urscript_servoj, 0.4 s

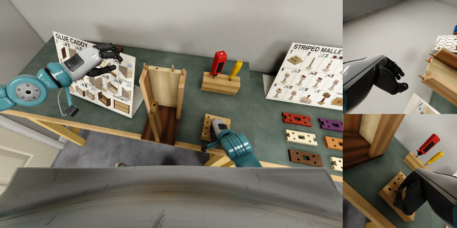R joints -18 13 -19 116 -13 -58 35, 328 -180 847, 3 5 -100, 99 -11 2, 0, tips 17 36 106, 19 54 107, 7 44 65. L joints 68 75 -94 125 -79 -16 134, 455 176 1141, 64 -42 -65, -33 62 -72, 21, tips 15 -29 124, 21 -65 126, 4 -65 126. Torso joints 441. Base. Head 0 62. Camera 95 0 1478, 47 0 -88, 0 -100 0
servoj([-0.3114, 0.2251, -0.3334, 2.0276, -0.2286, -1.0150, 0.6026]) # right
rq_move(255) # right
set_thumb([0.017, 0.036, 0.106]) # right
set_index([0.019, 0.054, 0.107]) # right
set_middle([0.007, 0.044, 0.065]) # right
servoj([1.1886, 1.3132, -1.6377, 2.1786, -1.3781, -0.2747, 2.3420]) # left
rq_move(200) # left
set_thumb([0.015, -0.029, 0.124]) # left
set_index([0.021, -0.065, 0.126]) # left
set_middle([0.004, -0.065, 0.126]) # left
set_torso([0.441])
set_base([0.000, 0.000, 0.0000])
set_head([0.0002, 1.0838])

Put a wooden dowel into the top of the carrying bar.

servoj([-0.3075, 0.2282, -0.3312, 2.0454, -0.2199, -1.0346, 0.5957]) # right
set_thumb([0.018, 0.039, 0.105]) # right
set_index([0.019, 0.052, 0.106]) # right
set_middle([0.007, 0.044, 0.066]) # right
rq_move(199) # left
set_base([0.000, 0.000, -0.0002])
